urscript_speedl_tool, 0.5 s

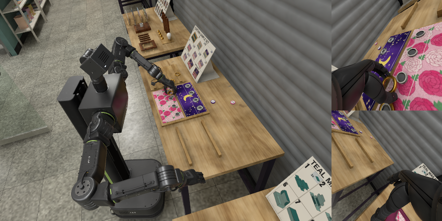R -11 867 440, 0 100 0, 85 0 53, 81, tips 13 -10 103, 18 89 104, 3 89 105, -11 90 102, -24 88 86. L -97 1031 1228, 2 100 0, -97 2 25, 41, tips 13 -11 104, 20 -64 105, 5 -65 106, -9 -34 54, -18 -33 49. Base. Camera 1065, -9 70 71, 99 13 0

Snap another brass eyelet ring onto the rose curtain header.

speedl(in_tool([0.000, 0.000, 0.000, 0.00, 0.00, 0.00]), a=5) # right
rq_move(0) # right
set_thumb([0.000, 0.000, 0.000]) # right
set_index([0.000, 0.000, 0.000]) # right
set_middle([0.000, 0.000, 0.000]) # right
set_ring([0.000, 0.000, 0.000]) # right
set_little([0.000, 0.000, 0.000]) # right
speedl(in_tool([0.031, -0.002, 0.029, -0.01, 0.00, 0.03]), a=5) # left
rq_move(136) # left
set_thumb([0.000, 0.000, 0.000]) # left
set_index([0.000, 0.000, 0.000]) # left
set_middle([0.000, 0.000, 0.000]) # left
set_ring([0.000, 0.000, 0.000]) # left
set_little([0.000, 0.000, 0.000]) # left
set_base([0.000, 0.000, 0.000])
